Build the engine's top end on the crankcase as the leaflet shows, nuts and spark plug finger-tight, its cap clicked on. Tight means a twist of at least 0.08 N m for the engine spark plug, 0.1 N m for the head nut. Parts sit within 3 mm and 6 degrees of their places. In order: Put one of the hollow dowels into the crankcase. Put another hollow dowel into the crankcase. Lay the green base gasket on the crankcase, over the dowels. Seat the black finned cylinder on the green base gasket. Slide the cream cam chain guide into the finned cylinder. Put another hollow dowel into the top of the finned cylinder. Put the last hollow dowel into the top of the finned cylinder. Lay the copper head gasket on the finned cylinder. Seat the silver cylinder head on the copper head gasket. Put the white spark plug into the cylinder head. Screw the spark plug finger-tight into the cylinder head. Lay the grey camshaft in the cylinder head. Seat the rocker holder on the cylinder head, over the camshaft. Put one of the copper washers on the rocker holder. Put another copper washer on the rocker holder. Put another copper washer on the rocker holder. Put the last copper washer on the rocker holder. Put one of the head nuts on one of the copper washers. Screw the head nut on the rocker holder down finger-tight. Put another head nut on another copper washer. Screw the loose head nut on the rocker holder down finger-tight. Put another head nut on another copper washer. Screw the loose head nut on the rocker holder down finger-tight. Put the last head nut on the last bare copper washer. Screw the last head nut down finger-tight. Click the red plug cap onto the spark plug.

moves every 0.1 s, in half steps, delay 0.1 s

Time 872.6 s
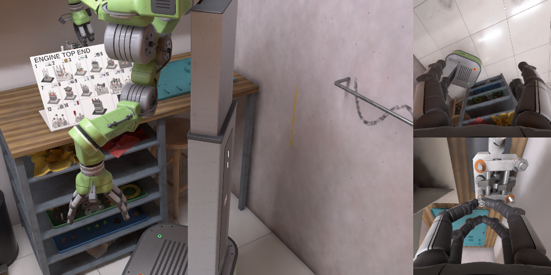C532 R369686738514599509450500586006t518488645i518510646m482505645r482495645e420635685 L431712484500600500401500485126t518574647i518426647m482426647r482574647e453662556

R505498482500610500500e489484518
R503498480499610498500e491486517
R499498482498610501500e496490516
R495498483498610501500e502490514
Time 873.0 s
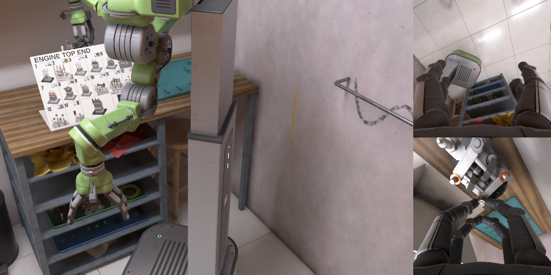C532 R369686735517598496528499596006t518488645i518510646m482505645r482495645e418632689 L431712484500600500401500485126t518574647i518426647m482426647r482574647e453662556

R494498485498602501500e505492511
R497498490500564500500e504496505
R498498494500526500500
hold
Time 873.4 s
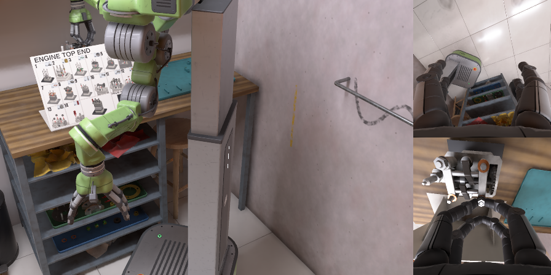C532 R368686733511598487577500564006t518488645i518510646m482505645r482495645e419631691 L431712484500600500401500485126t518574647i518426647m482426647r482574647e453662556

hold
Rt500520489i499469482m500472482r500528482
Rt500507497i500489495m500489495r500511495
Rt500499500i500500501m500501500r500499500
Rt500499500i500501500
Rt500498500i500501500m500501500r500499500
